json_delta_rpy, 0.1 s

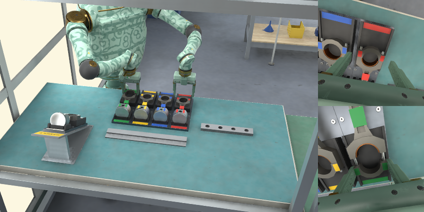R 255 -67 56, 0 1 -100, -76 -65 -1, 71. L 497 110 92, 1 -1 -100, 77 64 0, 88. Base. Camera 1663 -1069 1152, -62 54 -57, 65 76 1

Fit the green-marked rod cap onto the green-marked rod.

{"right": {"position": {"x": 1.3, "y": -1.9, "z": 0.4}, "grip": 0.50}}
